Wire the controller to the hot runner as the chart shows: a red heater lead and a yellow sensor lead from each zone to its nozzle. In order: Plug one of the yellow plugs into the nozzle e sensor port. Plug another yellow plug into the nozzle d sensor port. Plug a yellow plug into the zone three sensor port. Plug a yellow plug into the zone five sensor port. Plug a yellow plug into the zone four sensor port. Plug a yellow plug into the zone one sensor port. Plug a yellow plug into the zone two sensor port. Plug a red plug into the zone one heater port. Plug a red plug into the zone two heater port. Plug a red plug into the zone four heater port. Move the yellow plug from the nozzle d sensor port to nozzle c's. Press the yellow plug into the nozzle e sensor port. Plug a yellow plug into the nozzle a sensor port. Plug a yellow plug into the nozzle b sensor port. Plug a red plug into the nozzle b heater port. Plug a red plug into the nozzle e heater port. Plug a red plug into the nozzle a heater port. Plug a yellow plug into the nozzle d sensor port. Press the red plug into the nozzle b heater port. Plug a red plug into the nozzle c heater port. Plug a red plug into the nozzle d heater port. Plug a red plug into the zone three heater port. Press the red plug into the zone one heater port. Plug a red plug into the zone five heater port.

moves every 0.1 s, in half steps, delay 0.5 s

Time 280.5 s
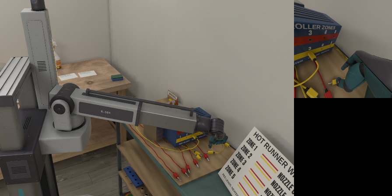C529 R594742564483598513563501578011t515526622i515568623m507536586r491531579l482532570e562690537

R499500497500492500500
R499500494498486499500
R500502493499478497500
R498504492499472497500
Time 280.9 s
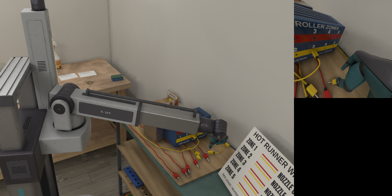C529 R594743564482598512556500583011t515526622i515568623m507536586r491531579l482532570e566691536

R498506492498470499500
R498508492498470499500
R500510493499470497500
R501510496499472497500
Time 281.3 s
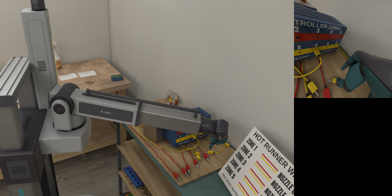C529 R593743564481598510549500587011t515526622i515568623m507536586r491531579l482532570e567691536

R499512497498474499500
R500514500498478499500
R502518501500488500500
R500522500
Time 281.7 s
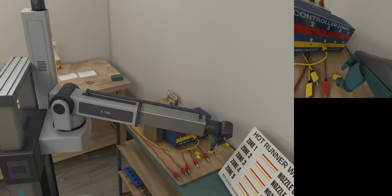C529 R593744562481598506531500595011t515526622i515568623m507536586r491531579l482532570e572692534

R500522500
R501516498
R501508498
hold
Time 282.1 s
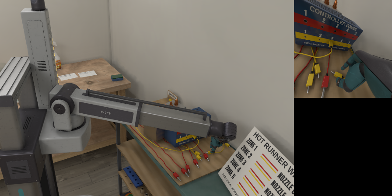C529 R593747561483598502511500599011t515526622i515568623m507536586r491531579l482532570e577694535

hold
Rt500501500i500497500
Rt500505500i501494499
Ri501494499
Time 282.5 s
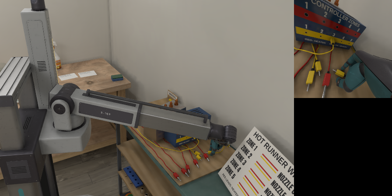C529 R593751561482598502510500599011t515526622i515568623m507536586r491531579l482532570e578698535

Rt500505500i500497500
Rt500504500i500501500
Rt500504500
Rt500504500i500498500
Rt500504500i501496499
Rt500504500i501495499
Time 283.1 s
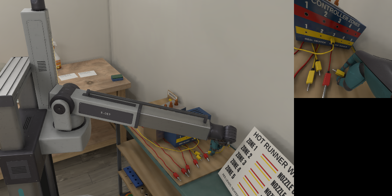C529 R593751561482598502510500599004t515531622i516562622m507536586r491531579l482532570e578699535

Rt500500499i500501500
Rt502516493i502485496m500499498r500499497l500500499
Rt504531483i505468487m500498496r500499496l501499497
Rt507539475i509458477m500498496l502499496
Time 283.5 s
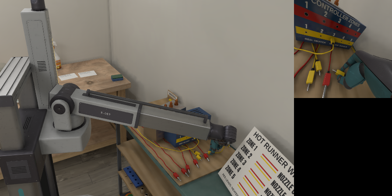C529 R593751561482598502510500599000t515534622i516563622m507536586r491531579l482532570e578699535

Rt506538475m500498496r500499496l502499496
Rt507541474i509459476m500498496r500499496l502500496
Rm500498496r500499496l501499496
Rm500499496r500499496l501499496
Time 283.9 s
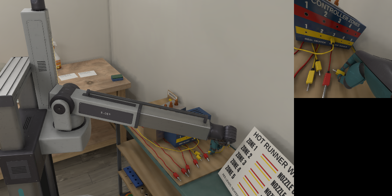C529 R593751561482598502510500599000t515537621i516560622m507536586r491531578l482532570e578699535

Rm500499496r500499496l500499496
Ri509458475m500499496r500499496
R502492501500504500500m500499496r500499496
R503482502500510500500m500499496r500499496l500501498
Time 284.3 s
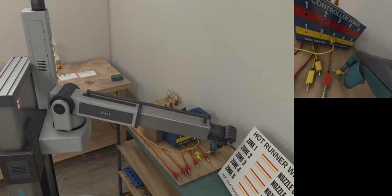C529 R593751561482598502510500599000t515538621i516559622m507534581r491530574l484531564e578699535

R502476504501516498500m500499496r500500496
R502476508501522498500
R504480515500526500500m500500497r500500497l501501499
R506484523500530500500
